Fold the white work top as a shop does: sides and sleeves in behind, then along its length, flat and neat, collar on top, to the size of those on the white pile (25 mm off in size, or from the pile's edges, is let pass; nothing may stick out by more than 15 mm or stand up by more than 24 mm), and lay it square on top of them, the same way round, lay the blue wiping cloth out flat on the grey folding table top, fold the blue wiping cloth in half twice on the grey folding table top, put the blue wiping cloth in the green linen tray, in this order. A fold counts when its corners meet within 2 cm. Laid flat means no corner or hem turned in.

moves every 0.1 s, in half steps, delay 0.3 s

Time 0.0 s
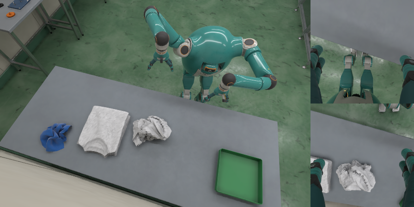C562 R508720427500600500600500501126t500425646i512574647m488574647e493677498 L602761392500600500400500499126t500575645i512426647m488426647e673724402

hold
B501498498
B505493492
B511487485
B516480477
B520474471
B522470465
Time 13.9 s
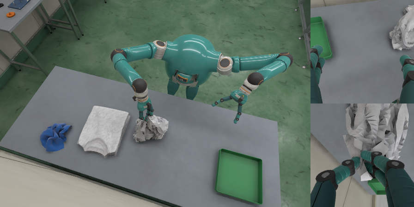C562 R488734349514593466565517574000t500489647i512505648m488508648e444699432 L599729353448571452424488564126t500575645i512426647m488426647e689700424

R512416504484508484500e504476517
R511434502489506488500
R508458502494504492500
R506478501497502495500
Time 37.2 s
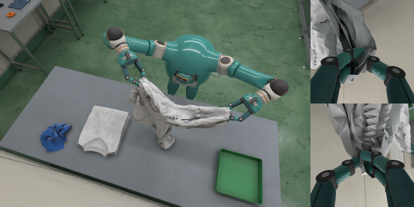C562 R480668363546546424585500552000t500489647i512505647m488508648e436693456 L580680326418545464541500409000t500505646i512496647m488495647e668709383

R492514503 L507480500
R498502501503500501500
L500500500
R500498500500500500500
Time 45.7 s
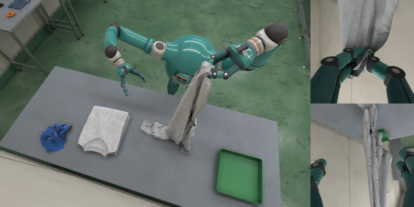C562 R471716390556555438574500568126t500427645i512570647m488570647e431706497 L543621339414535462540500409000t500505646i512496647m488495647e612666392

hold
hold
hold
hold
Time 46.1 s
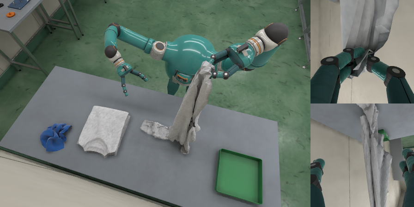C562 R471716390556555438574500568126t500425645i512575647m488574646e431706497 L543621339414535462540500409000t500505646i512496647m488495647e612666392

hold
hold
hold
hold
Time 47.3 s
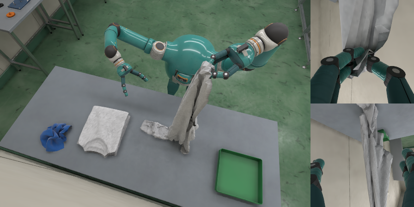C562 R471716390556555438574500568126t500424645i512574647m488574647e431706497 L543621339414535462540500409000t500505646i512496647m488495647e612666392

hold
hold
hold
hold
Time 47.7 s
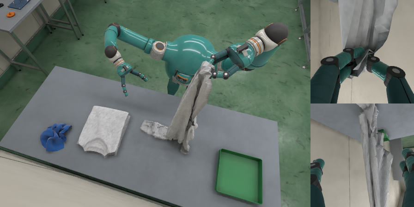C562 R471716390556555438574500568126t500424645i512574647m488574647e431706497 L543621339414535462540500409000t500505646i512496647m488495647e612666392

hold
hold
hold
hold
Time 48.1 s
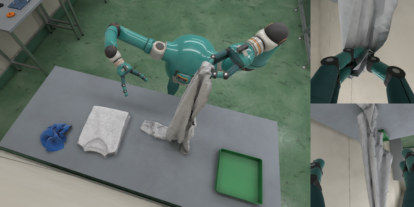C562 R471716390556555438574500568126t500424645i512574647m488574647e431706497 L543621339414535462540500409000t500505646i512496647m488495647e612666392

hold
hold
hold
hold
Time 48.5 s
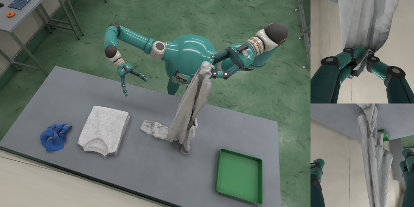C562 R471716390556555438574500568126t500424645i512574647m488574647e431706497 L543621339414535462540500409000t500505646i512496647m488495647e612666392

hold
hold
hold
hold
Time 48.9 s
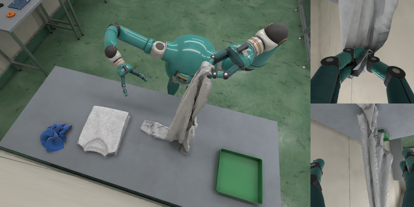C562 R471716390556555438574500568126t500424645i512574647m488574647e431706497 L543621339414535462540500409000t500505646i512496647m488495647e612666392

hold
hold
hold
hold
hold
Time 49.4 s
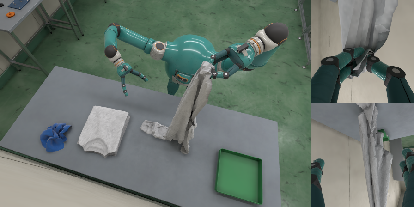C562 R471716390556555438574500568126t500424645i512574647m488574647e431706497 L543621339414535462540500409000t500505646i512496647m488495647e612666392

hold
hold
hold
hold
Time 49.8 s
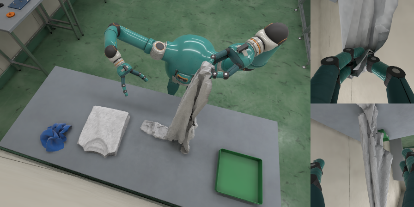C562 R471716390556555438574500568126t500424645i512574647m488574647e431706497 L543621339414535462540500409000t500505646i512496647m488495647e612666392

hold
hold
R518512498497504499500t500503501i500497501m500498501
R539524493497510499500t500511504i500492503m500492503
R561538490496514498500t500505500i500495500m500495500e501504504
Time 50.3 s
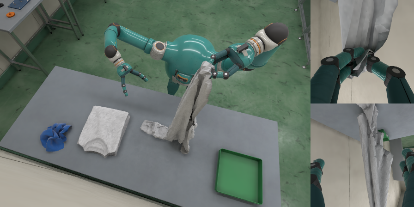C562 R471716390556555438574500568126t500424645i512574647m488574647e431706497 L543621339414535462540500409000t500505646i512496647m488495647e612666392

R579546488495518496500t500506499i500493499m500493499
R584548489492520496500t500506498i500493498m500493498
R578546491493518497500t500503501i500499500m500498500
R557530495495512496500t500497499i500501499m500500499
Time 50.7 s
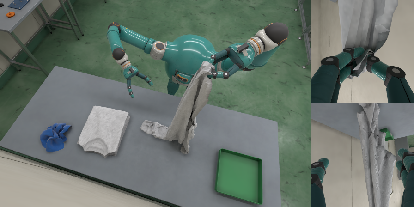C562 R481722388552553433579501562119t500432647i512568648m488568648e431706498 L543621339414535462540500409000t500505646i512496647m488495647e612666392

R529514497498506497500t500504499i500497499m500496499
R513508498499504498500t500508499i500491500m500496500
R512506499t500504500i500496500m500495500
R509506499500504500500t500502500i500496500m500496500
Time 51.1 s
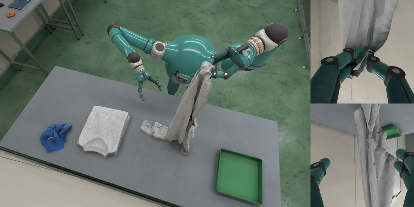C562 R495730386545549425585501552113t500434646i512564647m488563647e430706495 L543621339414535462540500409000t500505646i512496647m488495647e612666392

R509506499e501490494
R511506498500502500500t500502500
R511506498499502498500t500503501i500496501m500495501e505488497
R500502500496506498500t500514501i500488501m500487501e516474513 L500502500
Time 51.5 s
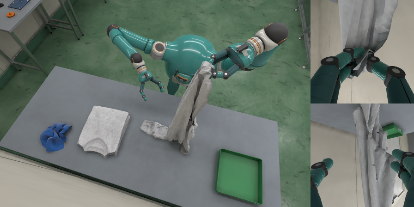C562 R497731386543548424587501550100t500440646i512557647m488557646e430706493 L543621339414535462540500409000t500505646i512496647m488495647e612666392

R494500499496508498500t500500499i500499500m500499500e529452521
R507500500t500497499i500504499m500504499e538436513
R524512500501498502500e541432496
R524514500503496501500e544432494
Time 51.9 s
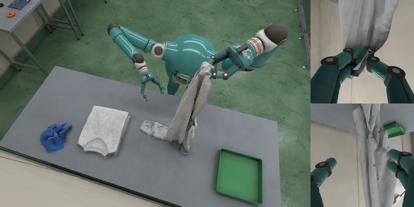C562 R498732385541546422588501547084t500449647i512550648m488549647e431702493 L543621339414535462540500409000t500505646i512496647m488495647e612666392

R513508501m500502500e547438498
R506502501e550442503
R502500499
R501500497498502501500
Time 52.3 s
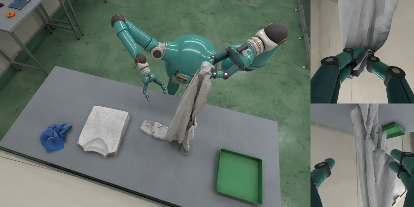C562 R502734385542547422588501548095t500443646i512556647m488555646e440688494 L543621339414535462540500409000t500505646i512496647m488495647e612666392

R499500498
R500502500500500500500
hold
hold
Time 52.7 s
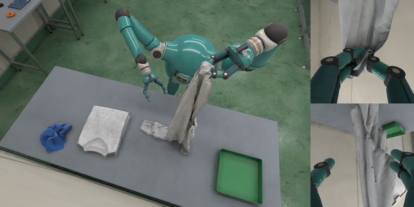C562 R502734385541547422588502547096t500443646i512556647m488556646e449678494 L543621339414535462540500409000t500505646i512496647m488495647e613666391

hold
hold
hold
hold
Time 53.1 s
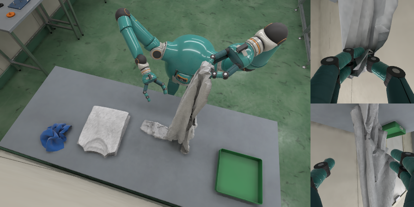C562 R502734385541546422588501547096t500443646i512556647m488556646e450678494 L543621339414535462540500409000t500505646i512496647m488495647e613666391

hold
hold
hold
hold
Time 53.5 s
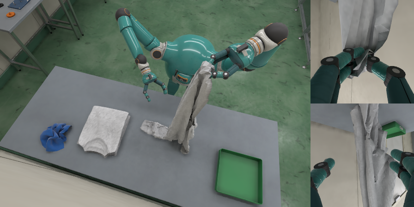C562 R502734385541547422588501547096t500443646i512556647m488556646e450678494 L543621339414535462540500409000t500505646i512496647m488495647e613666391

hold
hold
hold
hold
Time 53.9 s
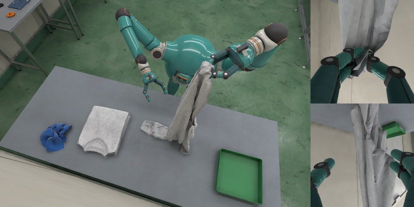C562 R502734385541547422588501547096t500443646i512556647m488556646e450678494 L543621339414535462540500409000t500505646i512496647m488495647e613666391

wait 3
R498500501
R494502502502502499500
R488504501502502496500
R486508500502502496500
R484510498502502496500e469534501
R484514498504504495500e463544499
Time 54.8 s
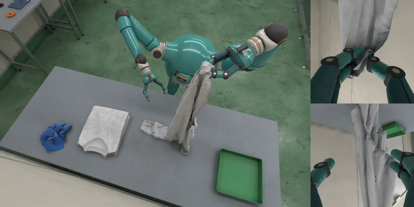C562 R501734385541547422588501547096t500443646i512556647m488556646e448679494 L543621339414535462540500409000t500505646i512496647m488495647e613666391

R485518496506504494500e457554493
R487522495506504494500e456560489
R489526491506504494500e453568481
R494528487507504496500e455576473
